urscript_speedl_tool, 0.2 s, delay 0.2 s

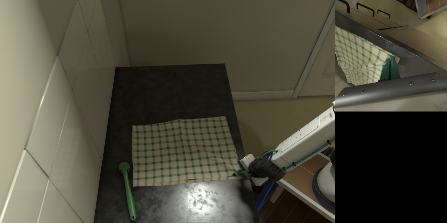R 266 1071 546, -26 90 35, 53 44 -73, 2. Camera 1096, -2 77 63, 100 3 0

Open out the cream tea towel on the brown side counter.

speedl(in_tool([-0.004, 0.014, 0.002, -0.47, -0.04, -0.20]), a=5)
rq_move(255)
